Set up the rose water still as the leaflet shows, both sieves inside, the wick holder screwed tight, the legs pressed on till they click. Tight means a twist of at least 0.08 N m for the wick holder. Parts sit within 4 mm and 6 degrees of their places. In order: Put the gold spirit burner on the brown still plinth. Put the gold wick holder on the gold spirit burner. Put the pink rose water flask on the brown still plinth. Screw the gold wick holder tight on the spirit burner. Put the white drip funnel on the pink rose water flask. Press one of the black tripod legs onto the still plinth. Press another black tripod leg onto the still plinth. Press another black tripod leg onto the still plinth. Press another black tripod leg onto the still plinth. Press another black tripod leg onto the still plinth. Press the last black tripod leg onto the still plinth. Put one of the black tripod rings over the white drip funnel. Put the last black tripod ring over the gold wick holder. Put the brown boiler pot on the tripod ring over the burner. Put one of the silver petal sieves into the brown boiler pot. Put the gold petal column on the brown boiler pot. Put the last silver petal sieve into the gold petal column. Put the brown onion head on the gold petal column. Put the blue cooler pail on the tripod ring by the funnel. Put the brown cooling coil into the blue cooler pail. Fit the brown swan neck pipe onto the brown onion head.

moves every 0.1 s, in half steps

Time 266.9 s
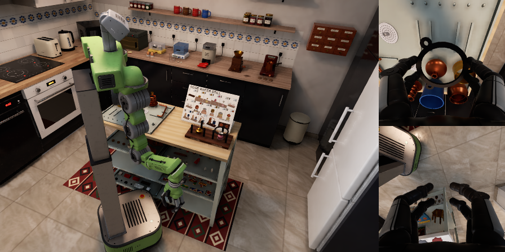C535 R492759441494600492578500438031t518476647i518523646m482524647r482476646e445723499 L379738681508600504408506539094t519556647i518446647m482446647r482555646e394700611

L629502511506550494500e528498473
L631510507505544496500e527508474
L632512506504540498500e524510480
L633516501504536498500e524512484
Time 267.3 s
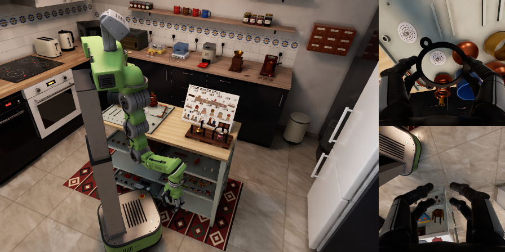C535 R492759441494600492578500438031t518476647i518523646m482524647r482476646e445723499 L406738682512599504426506567094t519556647i518446647m482446647r482555646e400701609

L633516501505534496500e523510488
L632518498503532495500e524512491
Re503494495 L631516496505530496500
L631516488505530496500
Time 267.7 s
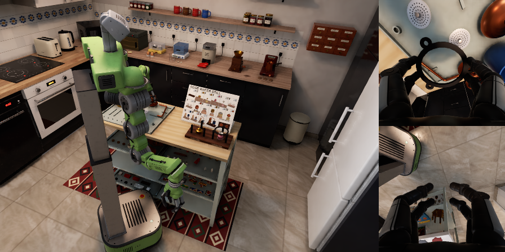C535 R492759441494600492578500438031t518476647i518523646m482524647r482476646e445723499 L433741680514599503444505583094t519556647i518446647m482446647r482555646e405703610

L631512481505532496500
L630512471504532498500
L630506464504532498500
L626504455503532499500
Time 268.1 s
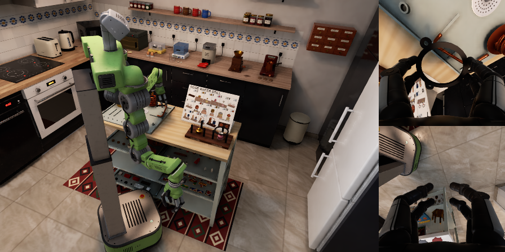C535 R492759441494600492578500438031t518476647i518523646m482524647r482476646e445723499 L459742674515599503465503594094t519556647i518446647m482446647r482555646e413703612

L621502447501532503500
L618498441501530505500
L615496434501530505500
L610494427501530505500
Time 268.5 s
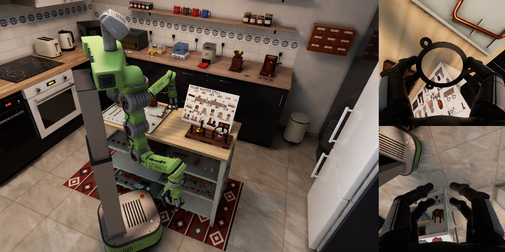C535 R492759441494600492578500438031t518476647i518523646m482524647r482476646e445723499 L483741661512599501487500599094t519556647i518446647m482446647r482555646e423701612

L604492421501530505500
L602490417501528505500
L600490413499530506500
L598492412499532506500
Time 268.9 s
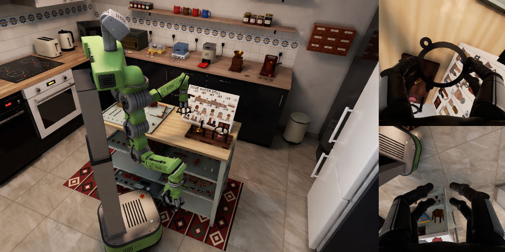C535 R492759441494600492578500438031t518476647i518523646m482524647r482476646e445723499 L504739644507600500508499600094t519556647i518446647m482446647r482555646e436697610

L598496412500534507500
L597502414502536508500
L594510415500534507500
L581524428501522503500
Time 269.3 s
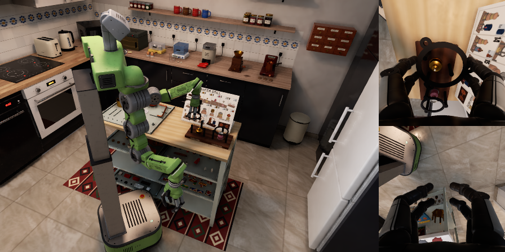C535 R492759441494600492578500438031t518476647i518523646m482524647r482476646e445723499 L523739625500600500533500594094t519556647i518446647m482446647r482555646e452690606

L564538445
L538544469
L515542490
L502528504
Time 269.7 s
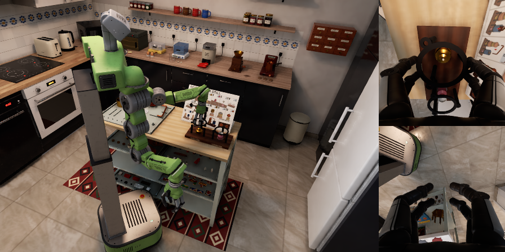C535 R492759441494600492578500438031t518476647i518523646m482524647r482476646e445723499 L532746616499600500536500593094t519556647i518446647m482446647r482555646e458690603

L501512505
hold
hold
hold
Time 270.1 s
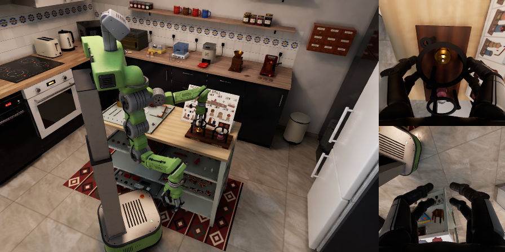C535 R492759441494600492578500438031t518476647i518523646m482524647r482476646e445723499 L532748617500600500536500593094t519556647i518446647m482446647r482555646e457691603

hold
hold
L503502502
hold
hold
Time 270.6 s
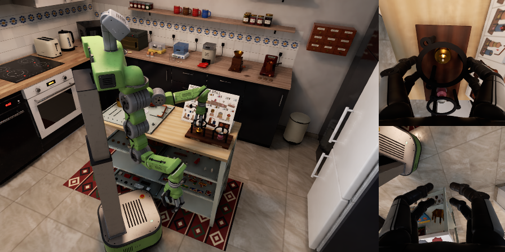C535 R492759441494600492578500438031t518476647i518523646m482524647r482476646e445723499 L532748617500600500536500593094t519556647i518446647m482446647r482555646e458690603

hold
L502504504
L503508507
L503510507500502500500
L503512507
L502514504
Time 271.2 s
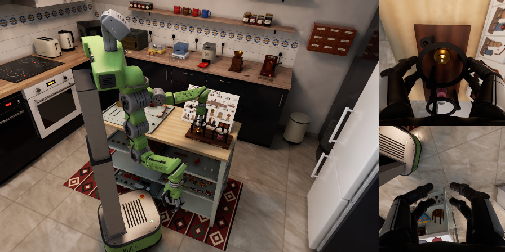C535 R492759441494600492578500438031t518476647i518523646m482524647r482476646e445723499 L533749617500600500537500593094t519556647i518446647m482446647r482555646e458691603

L502514504
L501512503
L501512503
L501514503
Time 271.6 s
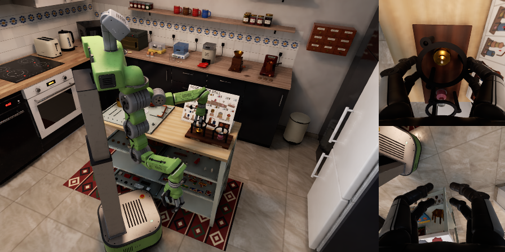C535 R492759441494600492578500438031t518476647i518523646m482524647r482476646e445723499 L532751617500600500537500593094t519556647i518446647m482446647r482555646e458691603

L503516502
L503512502
hold
hold
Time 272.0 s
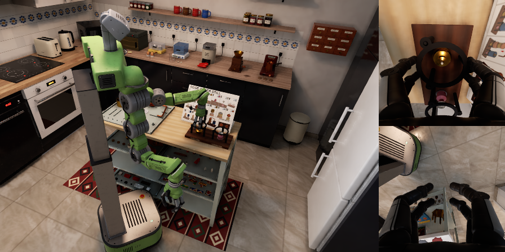C535 R492759441494600492578500438031t518476647i518523646m482524647r482476646e445723499 L532752617500600500537500593094t519556647i518446647m482446647r482555646e458692603

L502504504t499488500i501520500m501520500r501476500
Li501520500m501520500r501476500
Li501520500m501520500r501476500
Li501520501m501520500r501476500
Li501520501m501520500r501476500
Li501520500m501520500r501476500
Li501521500m501521500r501476500
Li501521500m501521500r501476500
Lt499489501i501520500m501520500r501477500
Lt500495501i501509501m501509501r501489501
Lt500501500i500499500m500499500r500500501
Lr500501500
Lt500501500i500498500m500498500r500501500
Lt500502500i500498500m500498500r500502500
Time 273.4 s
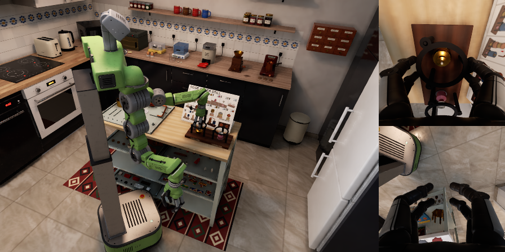C535 R492759441494600492578500438031t518476647i518523646m482524647r482476646e445723499 L532752617500600500537500593100t519558647i518443647m482443647r482557647e458692603

Lt500503500i500497500m500497500r500503500
Lt500508500i500492500m500492500r500508500
Lt500506500i500493500m500493500
Lr500505500
Lr500501500
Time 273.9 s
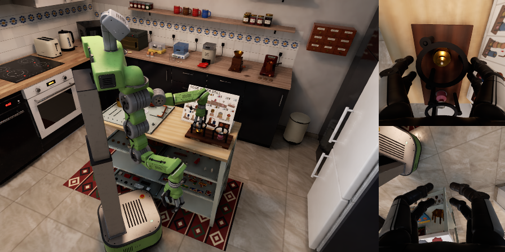C535 R492759441494600492578500438031t518476647i518523646m482524647r482476646e445723499 L532752617500600500537500593114t519565647i518435647m482436647r482565647e458692603

hold
hold
L501488503
L500466504t500499500
L490444520t500493500i500505500m500505500r500494500
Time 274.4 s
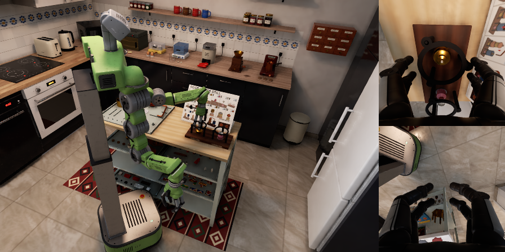C535 R492759441494600492578500438031t518476647i518523646m482524647r482476646e445723499 L532749617501600500537499593114t519565647i518435647m482436647r482565647e457691603

L473432544t500488500i500510500m500511500r500489500
L455432571499486502500i500510500r500489500
L440442590500468500500t500501500i500502500m500502500r500498500
L431454601502454501500t500497500i500508501m500508501r500491501
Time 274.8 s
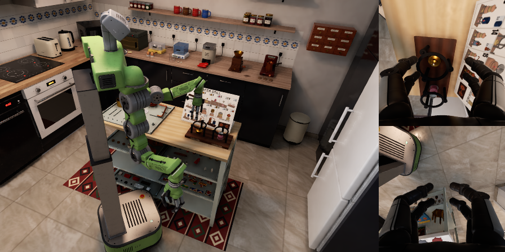C535 R492759441494600492578500438031t518476647i518523646m482524647r482476646e445723499 L524735629502600501527499596094t519554647i518444647m482445647r482555647e452689608

L428462606502452501500t500502500i500503500m500502500r500498500
L427468608502454501500t500498499i500503499
L426472607502456501500m500501500r500499500
L424474606502458501500t500492500i500509500m500510500r500489500
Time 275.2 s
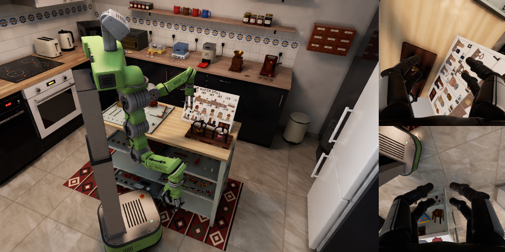C535 R492759441494600492578500438031t518476647i518523646m482524647r482476646e445723499 L508726650502600502495498600091t519554647i518448647m482448647r482552647e444688615

L421476607502456501500t500498500i500499500m500499500r500501500e462480528
Re506498494 L418478604502454501500e460472527
L414478602502454501500e459472524
L410480598502450501500m500497499e459478522
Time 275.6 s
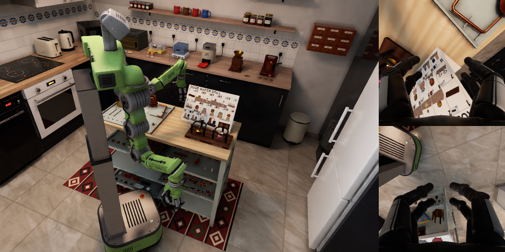C535 R492759441494600493578500438031t518476647i518523646m482524647r482476646e445722499 L491721671502600504464497593088t519552647i518448647m482448647r482552647e436684623

Re506498494 L408480594503446499500e458476519
L403482586503440499500e454480514
Re506502494 L396482579503438499500e453480511
L390486573503436499500e451486508
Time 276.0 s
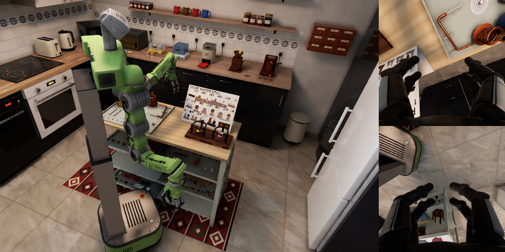C535 R492759441494600492578500438031t518476647i518523646m482524647r482476646e445722499 L470715689501600506429497570090t519552647i518447647m482447647r482553647e428680629

L388490568503436499500e452494506
L387492567503440499500e454496510
Re506502494 L386494564502444501500e454488510
L386496564502448501500e453488511
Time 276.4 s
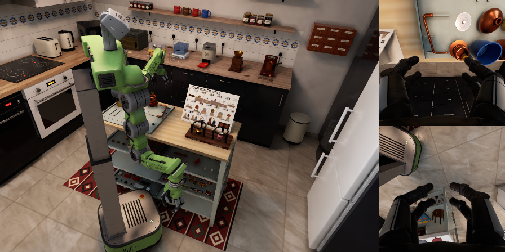C535 R492759441494600492578500438031t518476647i518523646m482524647r482476646e445722499 L446713702500600507406497533090t519552647i518447647m482447647r482553647e419678633

L386496564503452499500e456490515
L383500565503456499500
L383500565503458499500
L383502565502458501500
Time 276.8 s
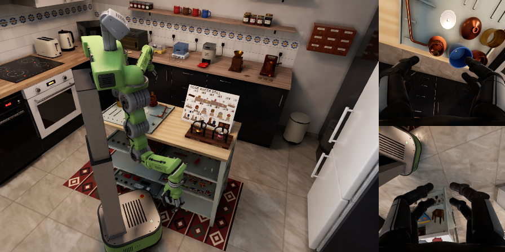C535 R492759441494600492578500438031t518476647i518523646m482524647r482476646e445722499 L422712714498600508400498501090t519552647i518447647m482447647r482553647e410676641

L383504565502460501500
L384514563503458499500
L385526561503456499500
L391544560503456499500
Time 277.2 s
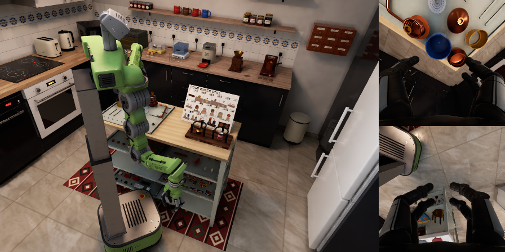C535 R492759441494600492578500438031t518476647i518523646m482524647r482476646e445722499 L398713726497600508404499471090t519552647i518447647m482447647r482553647e400675650

L400564556503458499500
L417590548504470500500
L434610539503486502500
L456616530
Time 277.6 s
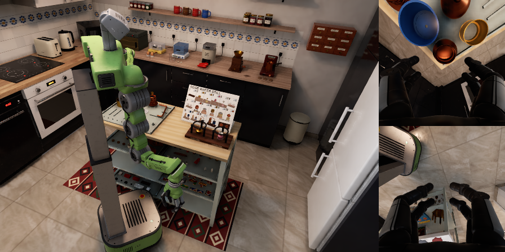C535 R492759441494600492578500438031t518476647i518523646m482524647r482476646e445722499 L379729735495600507413499450090t519552647i518447647m482447647r482553647e392679657

L476610520
L490596513
L498576511
L502548508503500499500
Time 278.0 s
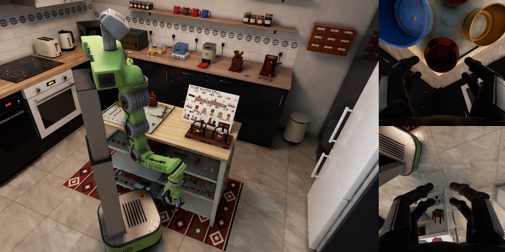C535 R492759441494600492578500438031t518476647i518523646m482524647r482476646e445722499 L375748737495600508413499450090t519552647i518447647m482447647r482553647e390682658

L505524508
L503512507
hold
hold
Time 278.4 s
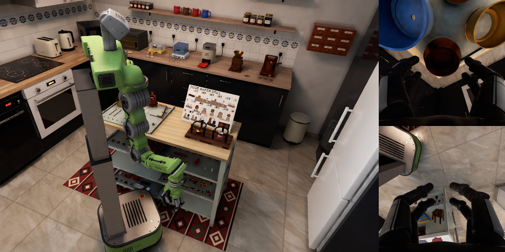C535 R492759441494600492578500438031t518476647i518523646m482524647r482476646e445722499 L376750737495600509413500450090t519552647i518447647m482447647r482553647e390683658

L500514507
L500528507
L500536507
L500536507
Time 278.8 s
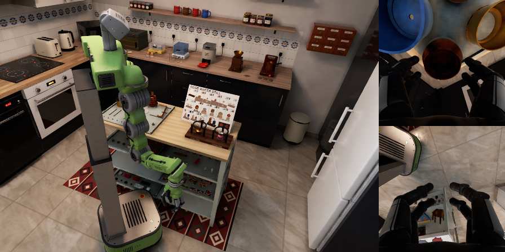C535 R492759441494600492578500438031t518476647i518523646m482524647r482476646e445722499 L376754736495600508413500450090t519552647i518447647m482447647r482553647e390684658

L499524509
L500514507
hold
Lt500495500i500503500m500504500r500498500
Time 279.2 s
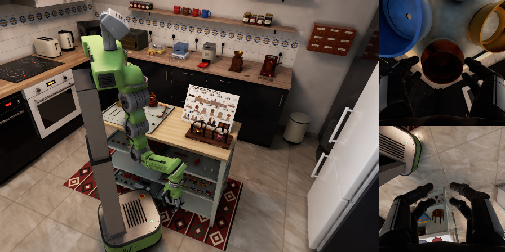C535 R492759441494600492578500438031t518476647i518523646m482524647r482476646e445722499 L376756736495600509413500450090t519552647i518447647m482447647r482553647e390684658

Lt500490500i500508500m500509500r500492500
Lt500487500i500512500m500512500r500489500
Lt500491500i500512500m500512500r500489500
Lt500505500i500512500m500512500r500489500
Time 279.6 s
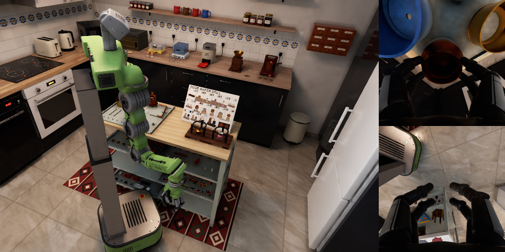C535 R492759441494600492578500438031t518476647i518523646m482524647r482476646e445722499 L376756736495600509413500450069t519542647i518457647m482456647r482544647e390684658

Lt500503500i500506500m500507500r500494500
Lt500492499i500518497m500520497r500481497
Lt500480498i500531493m500532493r500467493
Lt500480497i500532492m500534492r500464492
Li500532492m500533492r500464492
Li500531492r500464491
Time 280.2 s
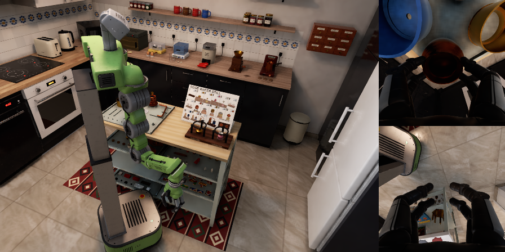C535 R492759441494600492578500438031t518476647i518523646m482524647r482476646e445722499 L376756736495600509413500450065t519542646i518461646m482461646r482543647e390684658

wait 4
L498506508
hold
hold
L499502509
L500486507
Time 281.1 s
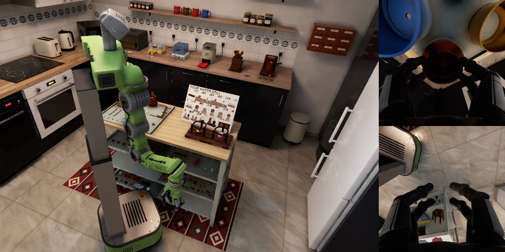C535 R492759441494600492578500438031t518476647i518523646m482524647r482476646e445722499 L375756736495600509413500450065t519542646i518461647m482461646r482543647e390684658

L500464507
L503434507
L503408507
L509386505
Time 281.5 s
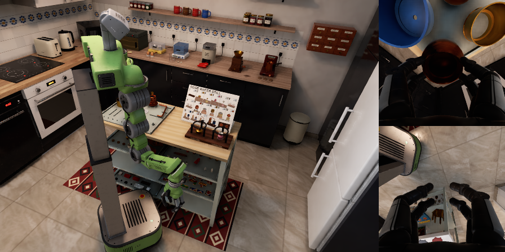C535 R492759441494600492578500438031t518476647i518523646m482524647r482476646e445722499 L376744737495599509413500450065t519542646i518461647m482461646r482543647e390683657

L511376505
L520372503
L527372502497502501500
Re503502495 L540376499499516502500e515436495
